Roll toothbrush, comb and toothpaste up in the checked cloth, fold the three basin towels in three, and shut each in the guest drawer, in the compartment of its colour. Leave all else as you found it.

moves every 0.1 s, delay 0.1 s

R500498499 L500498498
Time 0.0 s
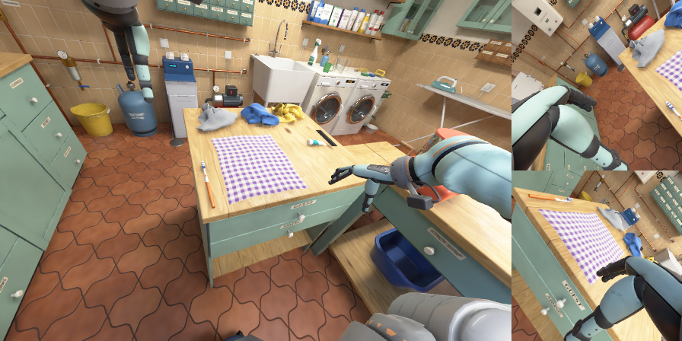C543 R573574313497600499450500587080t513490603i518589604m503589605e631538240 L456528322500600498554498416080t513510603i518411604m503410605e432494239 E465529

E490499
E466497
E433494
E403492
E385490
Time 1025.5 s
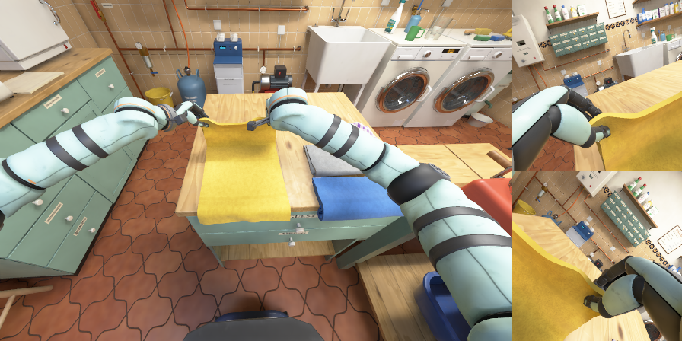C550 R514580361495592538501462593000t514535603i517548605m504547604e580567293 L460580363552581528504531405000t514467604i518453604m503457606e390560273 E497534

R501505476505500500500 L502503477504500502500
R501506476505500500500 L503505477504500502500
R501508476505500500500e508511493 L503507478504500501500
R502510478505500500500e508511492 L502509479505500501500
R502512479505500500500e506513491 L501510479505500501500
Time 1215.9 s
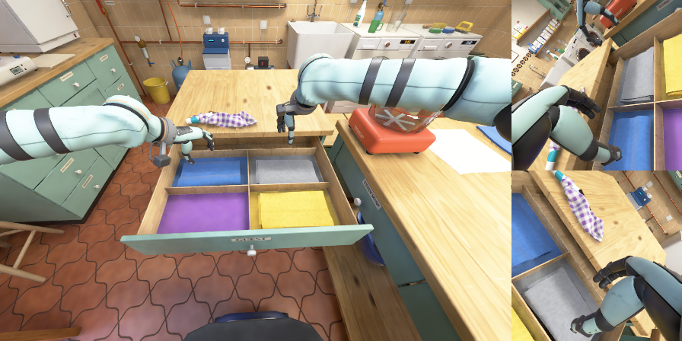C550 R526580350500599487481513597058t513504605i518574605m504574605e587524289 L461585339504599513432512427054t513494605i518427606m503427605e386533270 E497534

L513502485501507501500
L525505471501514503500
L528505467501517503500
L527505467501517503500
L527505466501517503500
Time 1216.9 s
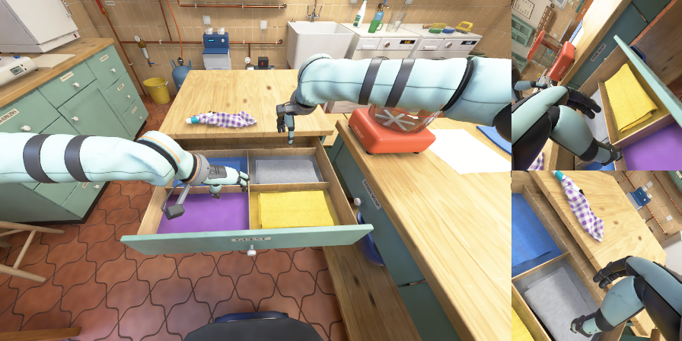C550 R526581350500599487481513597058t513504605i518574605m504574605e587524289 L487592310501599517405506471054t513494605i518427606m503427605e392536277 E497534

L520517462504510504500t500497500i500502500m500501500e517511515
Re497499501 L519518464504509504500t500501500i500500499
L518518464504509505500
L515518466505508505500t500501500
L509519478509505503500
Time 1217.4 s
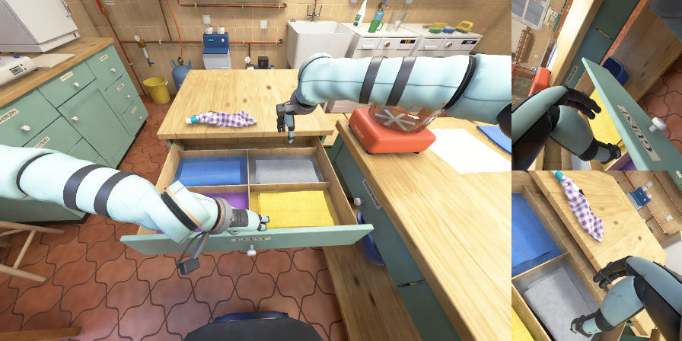C550 R526580350500599487481513597058t513504605i518574605m504574605e587523289 L497602290497597526401500489052t513493605i518429605m503428605e402543284 E497534

L503518490513502502500i500500501
L501518495514501501500
L501518496515501501500
L500519495515501501500
L500518494515501501500
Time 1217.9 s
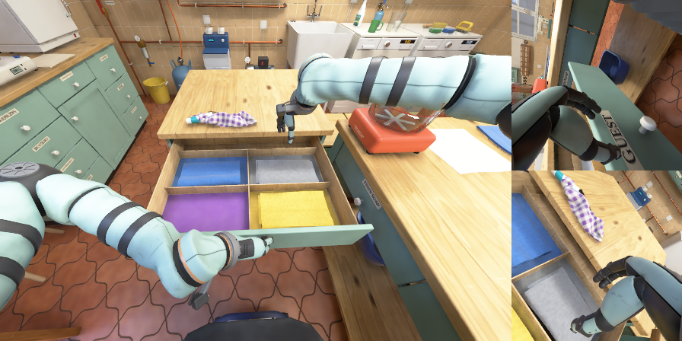C550 R526580350500599487481513597058t513504605i518574605m504574605e587523289 L499612285495587549400499493052t513493605i518428606m503428605e409559287 E497534

L500518494515501501500
L500519495515501501500
L500519496515501501500
L501518497515501501500e506525492
L501517500514500501500e506519494
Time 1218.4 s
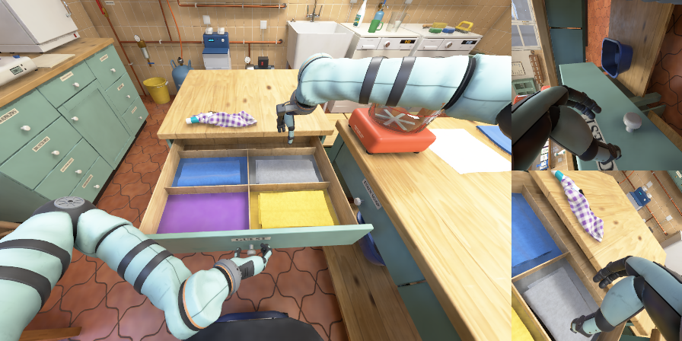C550 R526580350500599487481513597058t513504605i518574605m504574605e587523289 L499622283496570572400499495052t513493605i518428606m503428605e412578282 E497534

L500515503513500501500
L499515505513500501500
L499515505513500501500
L499515504513500501500
L500513504512500500500
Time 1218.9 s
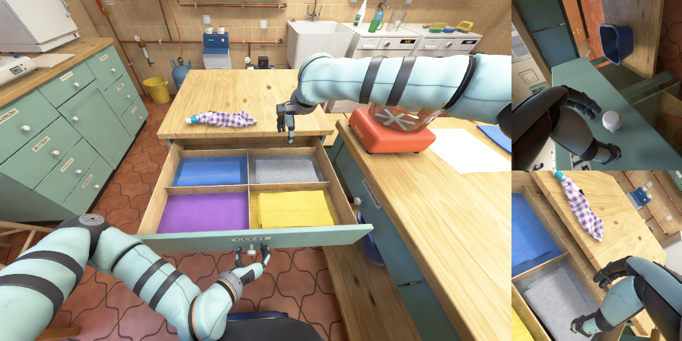C550 R526580350500599487481513597058t513504605i518574605m504574605e587523289 L499630286495549587400499494052t513493605i518428606m503428605e414588278 E497534

L500508503507500500500
hold
Lm500498501
hold
Lt500498500i500502500m500502501
Lt500496500i500504500m500504501
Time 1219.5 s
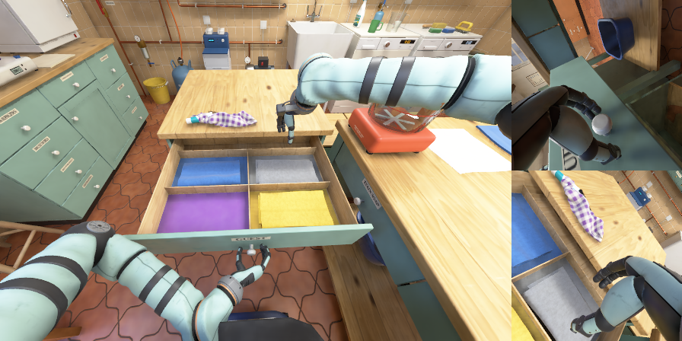C550 R526580350500599487481513597058t513504605i518574605m504574605e587523290 L499633286495541591400500495051t513493605i518428606m504430604e415591276 E497534

hold
Lt500500499i500500499m500501501
Lt500493499i500504499m500503500
Lt501483497i500511498m500506499
Lt502474495i499517498m500510499
Lt501481496i499513498
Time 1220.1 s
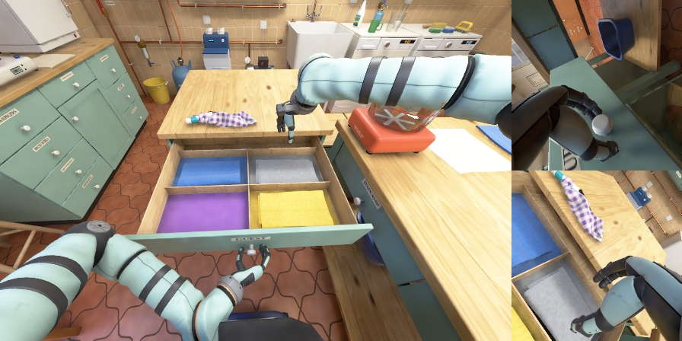C550 R526580350500599487481513597058t513504605i518574605m504574605e587523290 L499633286496541591400500495039t513485604i518435605m504431605e415591276 E497534

Lt499506502i500498501m499500501
Lt499508503i501495502
Lt500502501i501499501m499499501
Lt501487497i500510498m500503500
Lt503474491i499518495m500507499
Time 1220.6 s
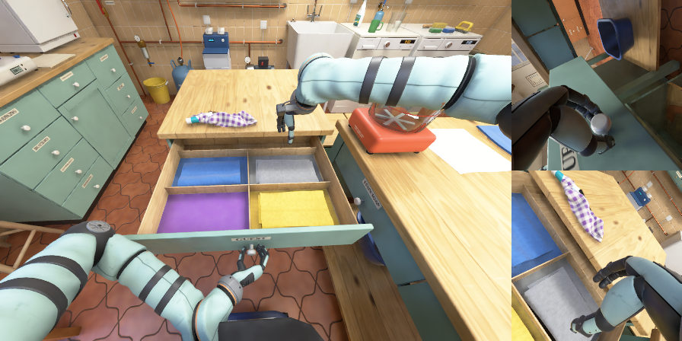C550 R526580350500599487481513597058t513504605i518574605m504574605e587523289 L499633286495541591400500495028t512480604i518441605m504438604e415591276 E497534

Lt503474490i499517494m500509499
Lm500509498
Lt503478491i500512496m500506500
Li500513495
Li500514495
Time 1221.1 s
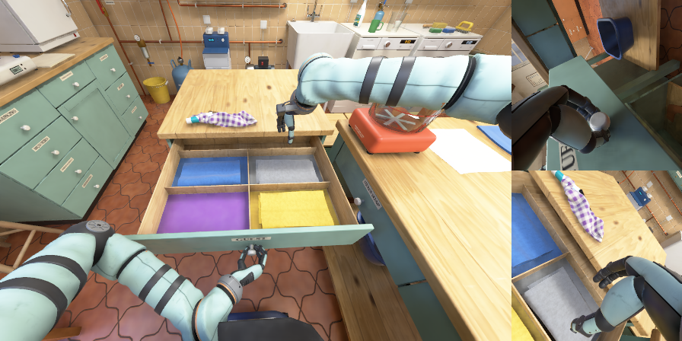C550 R526580350500599487481513597058t513504605i518574605m504574605e587523289 L499633287495541591400500495008t512469602i517451603m504447602e415591276 E497534

Lt504478490m499501501
hold
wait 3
L501498502
L501498505
L500498507t506478490i498513494m500498503e502493506
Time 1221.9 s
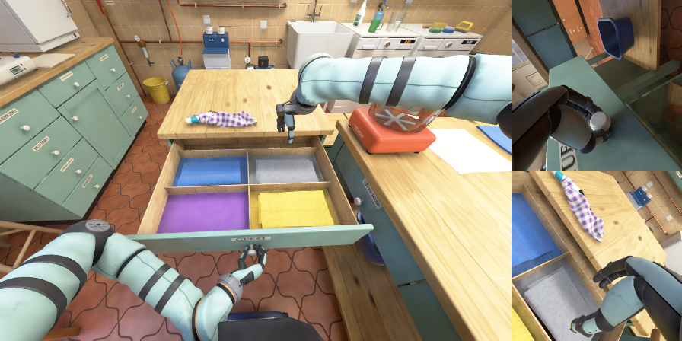C550 R526580350500599487481513597058t513504605i518574605m504574605e587523289 L499633287495541591400500495006t511469602i519452603m504449601e415591276 E497534

L500498510
L500498517
L500498525
L500498529
L500498530e502481512
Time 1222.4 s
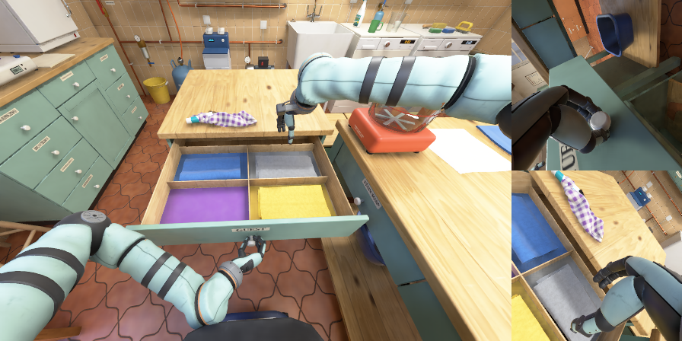C550 R526580350500599487481513597058t513504605i518574605m504574605e587523290 L499633295495541591400500495005t512469602i519453603m504449601e415586280 E497534

L499499529
L499499528
L499499529t507478490i498513494m499497504
L499500530e504485508
L499500530e505485508
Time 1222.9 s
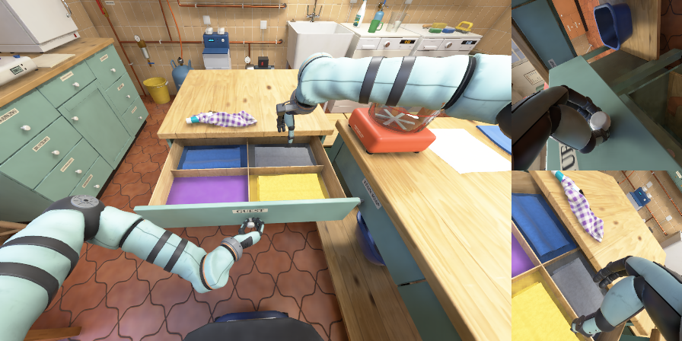C550 R526580350500599487481513597058t513504605i518574605m504574605e587523290 L498633310495540591400500495005t511469602i518453603m504449601e415578284 E497534

L499499529e504488507
L499499529499499500500e504489506
L499499529e504490505
L499498529e505491505
L500498529t508478490i499514494m500495504e506492505
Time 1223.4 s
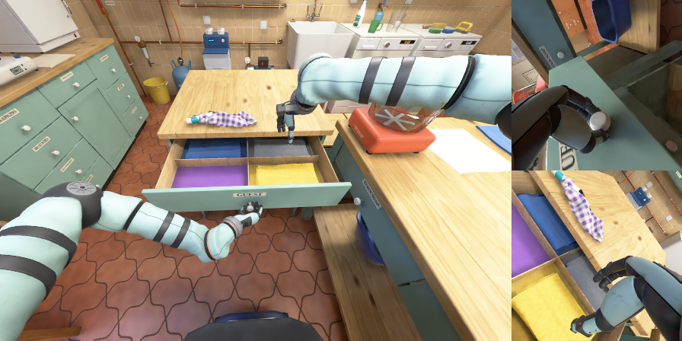C550 R526580350500599487481513597058t513504605i518574605m504574605e587523290 L498633325496540591400499496005t511469602i518452603m504449601e417572287 E497534

L500498529e507493505
L500497529e508493505
L500498529e508495504
L499498530e508496503
L498498529e508497503
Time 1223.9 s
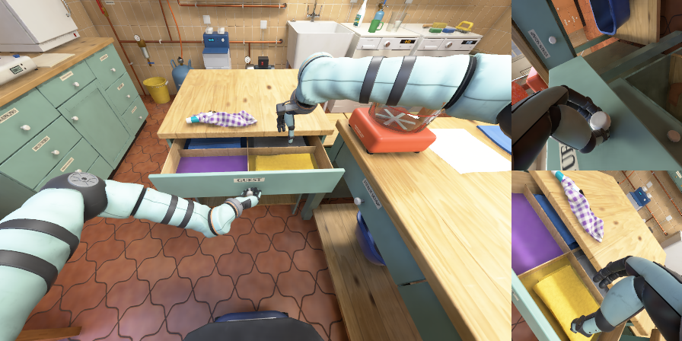C550 R526580350500599487481513597058t513504605i518574605m504574605e587523290 L497633340495541591400499495005t512469602i519453603m504450601e420568289 E497534

L498498528e508498503
L498498528t508478489i498515492e509499503
L498498529
L498499528
L498499528t508478489i493516492m499494505
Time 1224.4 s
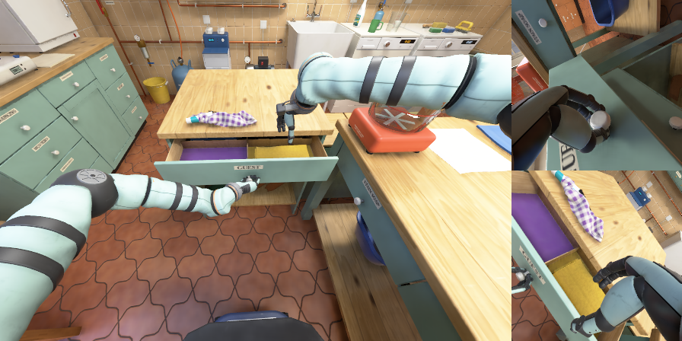C550 R526580350500599487481513597058t513504605i518574605m504574605e587523289 L496633355495540591400499495005t512468602i524452603m505449600e424567291 E497534

L498499528i492517491
L497499528
L497499528e515507500
L497499528t510479489e517509500
L497498523e515511498
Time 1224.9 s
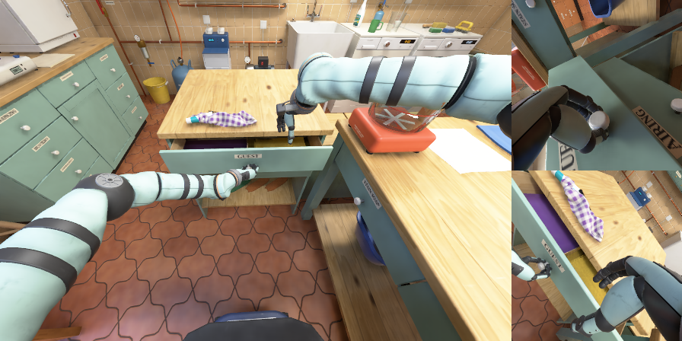C550 R526580350500599487481513597058t513504605i518574605m504574605e587523289 L496633370495540591400499495005t512468602i520452603m504449600e430570291 E497534

L497499516e512511497
L498498513e512511497
L498498513e512511498
L498498514m499493506e515510498
L498499512
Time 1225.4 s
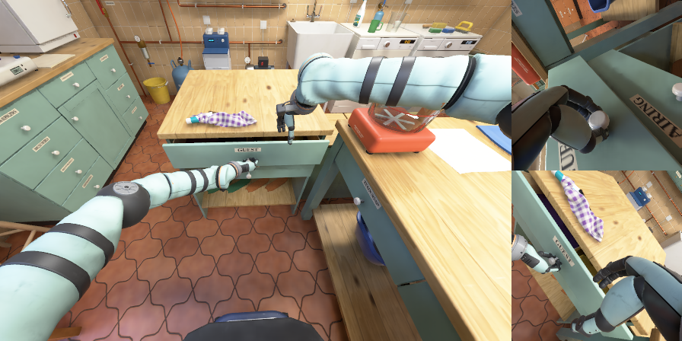C550 R526580350500599487481513597058t513504605i518574605m504574605e587523290 L495633380495540591400499496004t512467601i520452603m504449600e436575290 E497534

L498498508
L499498504
L499498503t511479489i497518491
L499498503
L499499504
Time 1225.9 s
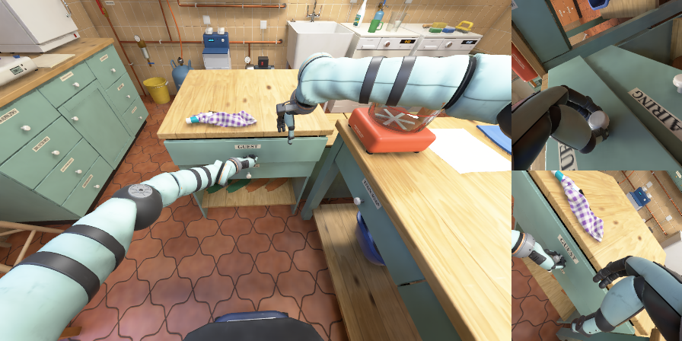C550 R526580350500599487481513597058t513504605i518574605m504574605e587523290 L495633384495540591400499495004t512468601i519452603m504449600e442577289 E497534

L500498503
hold
Lt512478489i498518491m500492507
L500498499
hold
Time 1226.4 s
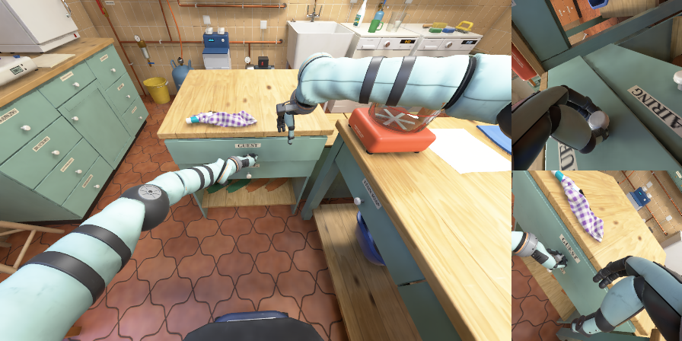C550 R526580350500599487481513597058t513504605i518574605m504574605e587523290 L495633385495540591400499495004t512468602i517452603m504449600e446577289 E497534

Li500517493m499491507
hold
Le500506498
Lt512477488i495521489m499489507e498510496
hold
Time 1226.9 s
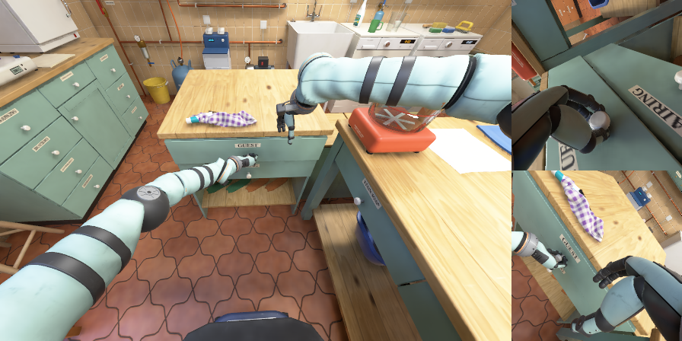C550 R526580350500599487481513597058t513504605i518574605m504574605e587523290 L495633385495540591400499495005t512469602i524451604m504450600e445577289 E497534

Le500508496
hold
Lt513477488i498519490e501507496
hold
Le503506497
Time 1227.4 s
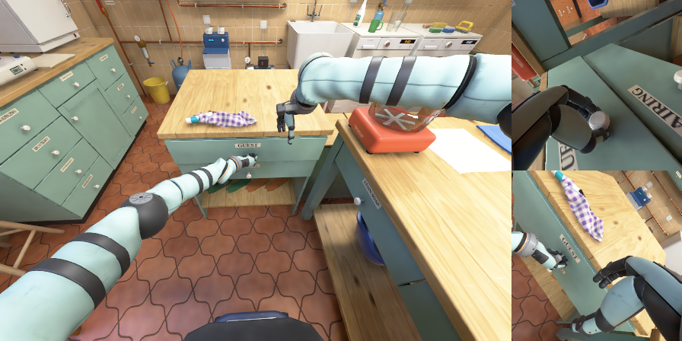C550 R526580350500599487481513597058t513504605i518574605m504574605e587523289 L495633385495540591400499495005t513469602i517451603m504450601e444582287 E497534

L500498500500498499500i501517492
L499499502502498499500
L500499503503497499500
L500499503503497499500t512476488i503515494
L500501503503497499500i503517493
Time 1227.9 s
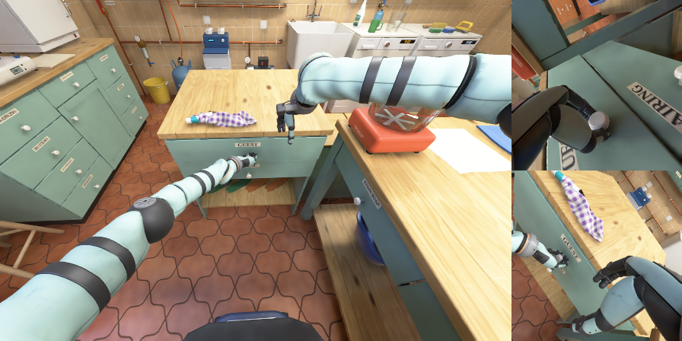C550 R526580350500599487481513597058t513504605i518574605m504574605e587523290 L495633387494537593400499494006t513469602i514451603m504450601e447584286 E497534

L500499502504496499500e543499493
L501497500t503479490i502514494m500500501e531499494
Le514499497
hold
hold
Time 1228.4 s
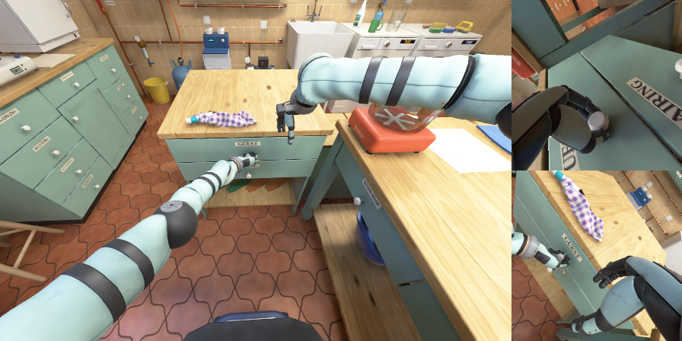C550 R526580350500599487481513597058t513504605i518574605m504574605e587523290 L495633388492533594400499492006t512469602i518451603m504450600e460583283 E497534

Lt505480491i499512495m499499502
L500497498t505483493i499511496
Lt504486495i499509497e485502503
L501498498t502494498i499504499m500499501
Lt501500500i501500500m501500500
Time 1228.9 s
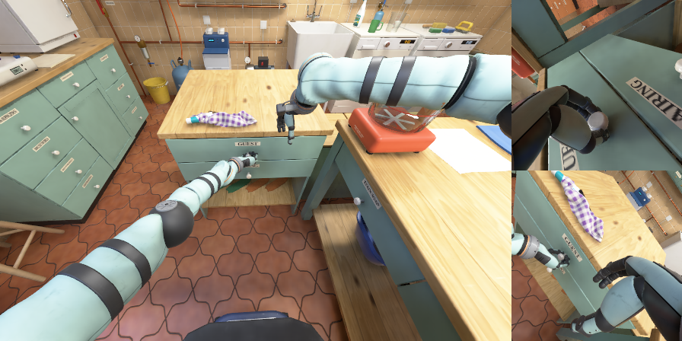C550 R526580350500599487481513597058t513504605i518574605m504574605e587523290 L495634388492533594400499492006t511469602i518451604m504450600e458584284 E497534

Lt501501500i500499500m501498500
Lt501502500i501498499m500497500
Lt501502501i500498500m500496501
Lt502503501i500497500
Lt502503501m500497501
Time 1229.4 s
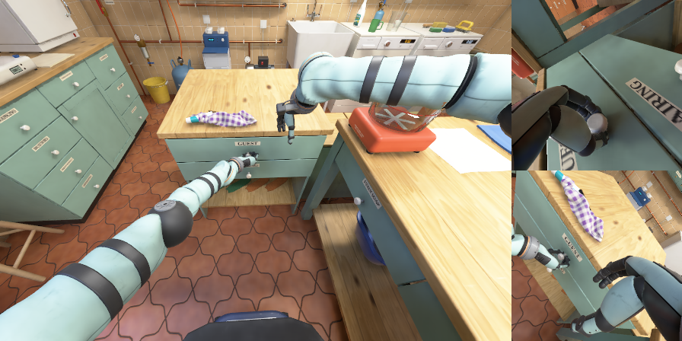C550 R526580350500599487481513597058t513504605i518574605m504574605e587523289 L495634388491533594400499491010t510471601i518449603m504448600e457584284 E497534

Lt503503501m500497501
L499496497t503514502i500491501m500487503
Lt505519503i500489502m499481505e491501501
Lt505521503i500489502m499477505
Lt501510501m499477505
Lt499501500m499477504
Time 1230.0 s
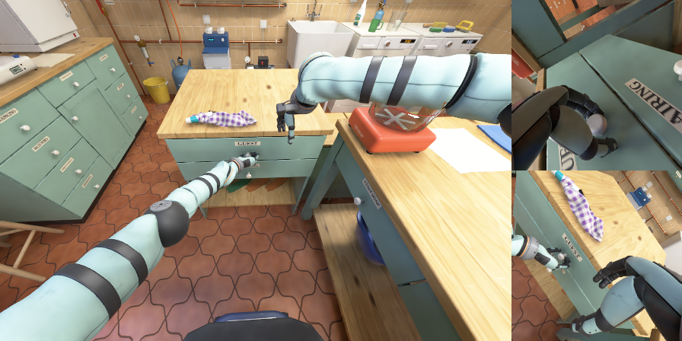C550 R526580350500599487481513597058t513504605i518574605m504574605e587523289 L495634387491533594400499491035t514488604i518438605m504441601e455584284 E497534

Lt498496500m498478504
Li499499500m498479504
L500495499m498480504
Lm498479504e500495502
hold
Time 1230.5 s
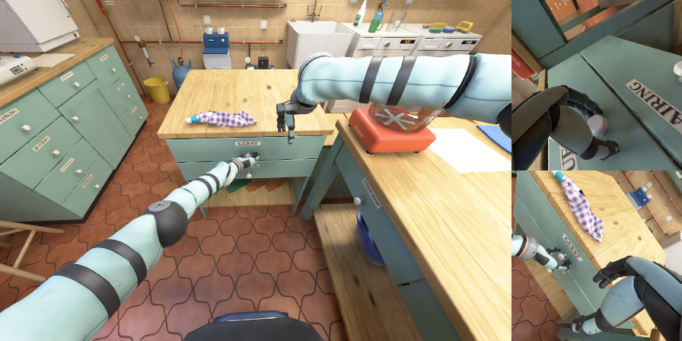C550 R526580350500599487481513597058t513504605i518574605m504574605e587523290 L495634387492533594400499492041t513488605i518435606m504432603e454585284 E497534

L499494501
hold
Le505494502
Lt500506500i500494500m497477501
Li500493500m497478499
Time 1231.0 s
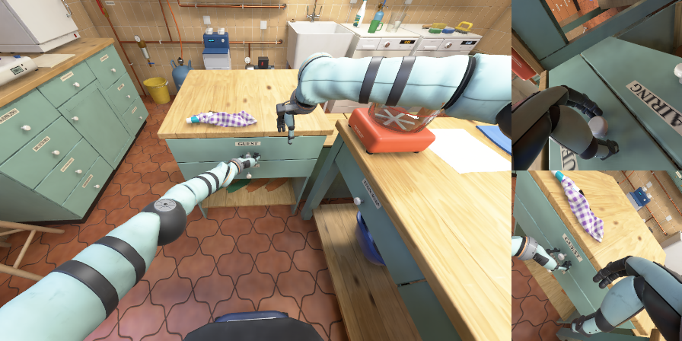C550 R526580350500599487481513597058t513504605i518574605m504574605e587523290 L496635387493533594400500493044t513488605i517435606m504427605e454583285 E497534

Lt500506500m496477499
hold
L496501497498496500500
L498497491497496500500m496487500
L502486488497498499500m497496500
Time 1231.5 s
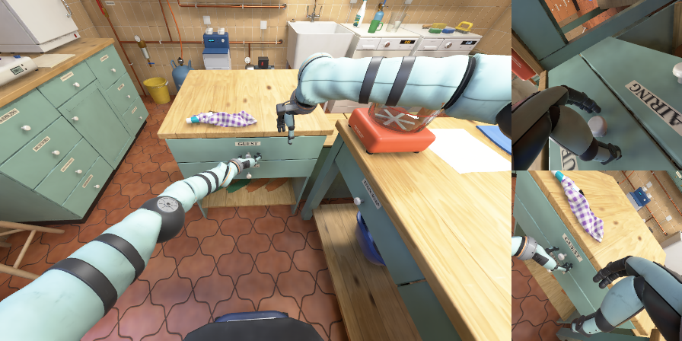C550 R526580350500599487481513597058t513504605i518574605m504574605e587523290 L495635386492533594400499492062t513494605i517428606m502410605e451582286 E497534

L503480485498499498500m502513502
L502482482498499498500m503518502
L501483474496499499500m503518501
L501483466493499499500m501512499
L500483463492498500500
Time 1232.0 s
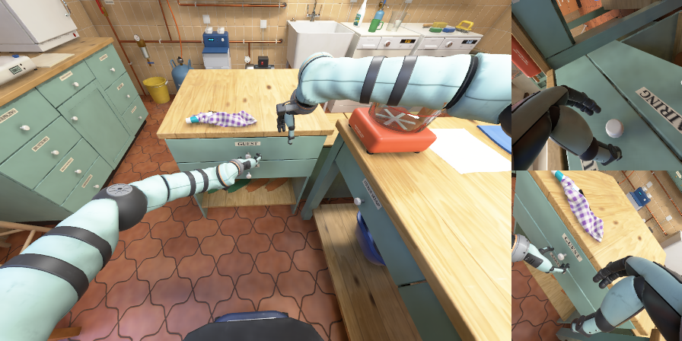C550 R526580349500599487481513597058t513504605i518574605m504574605e587522289 L495629377490539591401500489057t513494605i517428606m503421607e432574289 E497534

L499483466492498500500
L499488477
L500494491498499499500
hold
hold
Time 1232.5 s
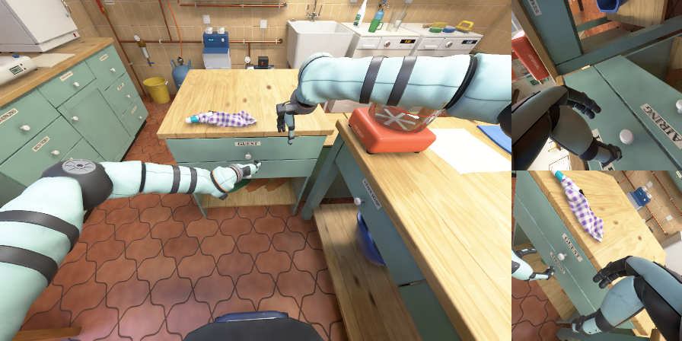C550 R526580349500599487481513597058t513504605i518574605m504574605e587523289 L495623364487549586401500486054t513494605i517428606m503427606e424561292 E497534

R501499493500501500500 L496490493496495498500
R501499487500502500500 L491482487491490496500
R501498483500502500500 L490479485490489495500
R501499483500502500500 L491478485490489495500
R501499484499503500500 L491478487490488495500
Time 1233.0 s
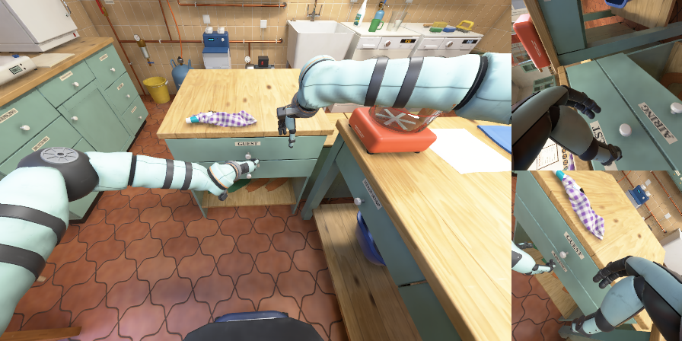C550 R526580345500599487483513598058t513504605i518574605m504574605e589521287 L491618360481558579403503474054t513494605i517428606m503427606e421554292 E497534

R500499483499503500500 L490478488489488494500
R500499483500503500500 L491478488489488494500
R500498483 L491478487490488495500
R500498484500502499500 L490478487490488495500
R500498484499503499500 L489478487489488495500
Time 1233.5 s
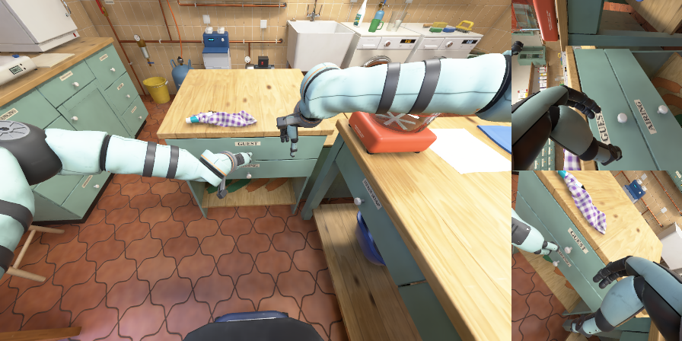C550 R526580336499599487488513598058t513504605i518574605m504574605e592519285 L485608353472575560412505453054t513494605i517428606m503427606e416541291 E497534

R501498484499503500500 L490478488489488495500
R502498484500502500500 L490479488490488495500e497477495
R502498489500501500500 L490482486492487494500e495481494
L490485484493487493500
L489485483493486492500
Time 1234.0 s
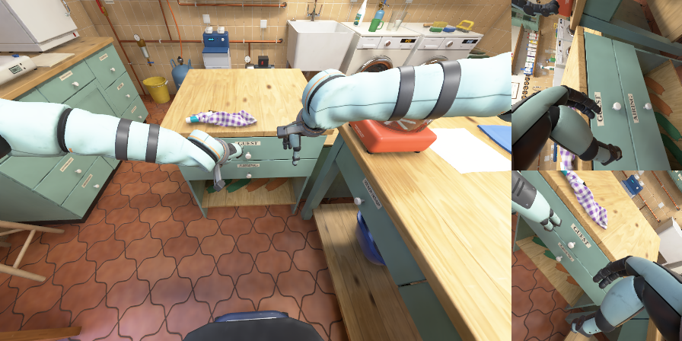C550 R527580329499599487492513599058t513504605i518574605m504574605e594516283 L479598346469587538426503433054t513494605i517428606m503427606e413529288 E497534

L489486482493486492500
L489487483493486492500
L490487484494486492500
L491486484494486493500
L491486484493487493500
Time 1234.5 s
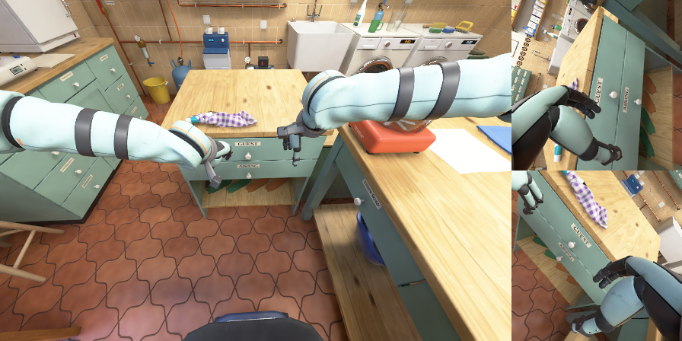C550 R527580329499599486492514599058t513504605i518574605m504574605e594516283 L472593336476595519446503416054t513494605i517428606m503427606e406524283 E497534

L490485484493487492500
L489485484493486492500
L489485485494486493500
L490486484494486493500
L489486484493487493500
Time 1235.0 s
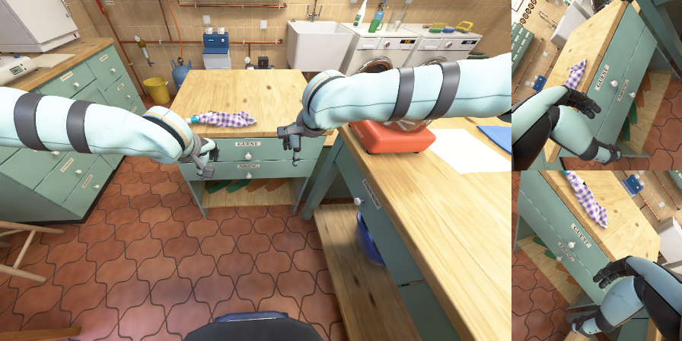C550 R527580329499599486492514599058t513504605i518574605m504574605e594516283 L466586327488599502470498404054t513494605i517428606m503427606e400518277 E497534

L489486485493488493500
L493490491496492496500
hold
L500499499500500500500
L501499499
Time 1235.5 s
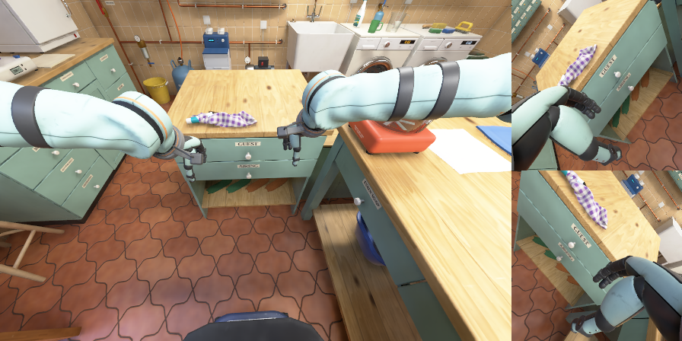C550 R527580329499599486492513599058t513504605i518574605m504574605e594516283 L462581321498600492487491401054t513494605i517428606m503427606e396515272 E497534

hold
B505502500
B513505500
B523509500
B532512500
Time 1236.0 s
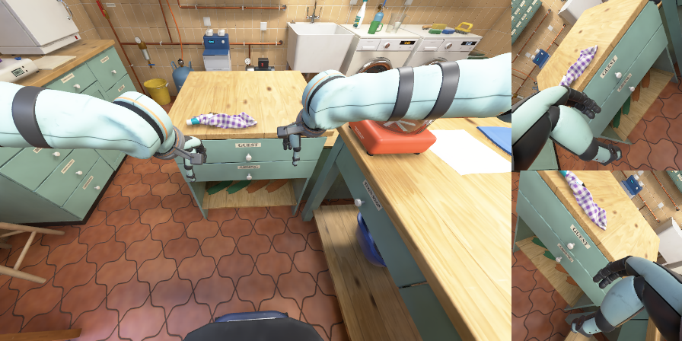C550 R526580330499599487492513599058t513504605i518574605m504574605e594517285 L462581321498600492487492401054t513494605i517428606m503427606e395515273 E497534

B539515500
B546518500
B552520500
B555521500
B557522500
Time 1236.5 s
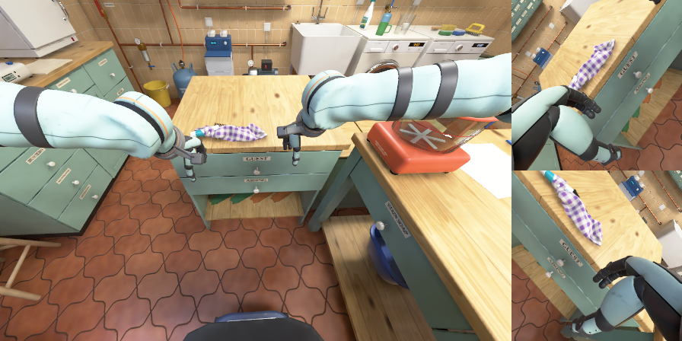C550 R526580329499599486492513599058t513504605i518574605m504574605e594517284 L462582321498600492487492401054t513494605i517428606m503427606e395515272 E497534

B558523500
B557522500
B555521500
B551520500
B545518500
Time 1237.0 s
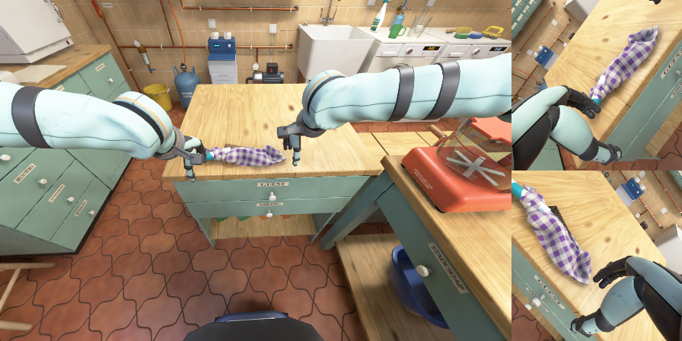C550 R527580329499599486492514599058t513504605i518574605m504574605e594516282 L462582321498600492487491401054t513494605i517428606m503427606e396515271 E497534

B539515500
B531511500
B522508500
B512505500
hold
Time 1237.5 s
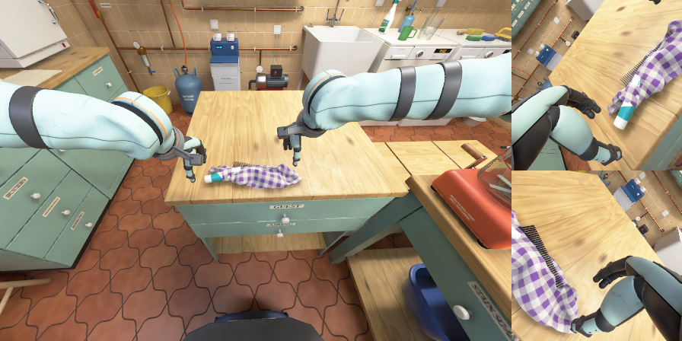C550 R527580328499599486492514599058t513504605i518574605m504574605e595516281 L462582320498600491487491401054t513494605i517428606m503427606e396514270 E497534

hold
hold
hold
hold
hold
